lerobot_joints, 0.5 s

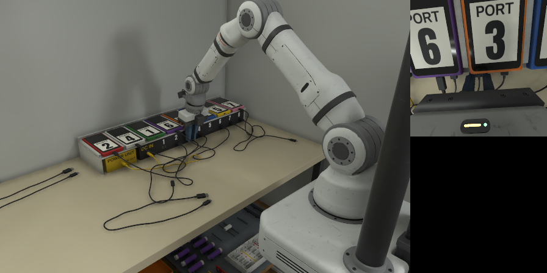R joints 3 48 89 2 33 -6, 701 -27 30, 18 1 -98, 3 -100 0, 15. Torso joints 544. Base. Camera -250 708 600, 69 -58 -43, -65 -76 0
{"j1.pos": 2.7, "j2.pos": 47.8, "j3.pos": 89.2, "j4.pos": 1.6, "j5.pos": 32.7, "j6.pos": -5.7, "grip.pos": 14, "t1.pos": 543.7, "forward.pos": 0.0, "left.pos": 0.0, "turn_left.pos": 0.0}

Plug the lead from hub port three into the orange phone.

{"j1.pos": 2.6, "j2.pos": 47.8, "j3.pos": 89.4, "j4.pos": 1.6, "j5.pos": 32.6, "j6.pos": -5.7, "grip.pos": 25, "t1.pos": 543.7, "forward.pos": -0.1, "left.pos": 0.0, "turn_left.pos": 0.0}
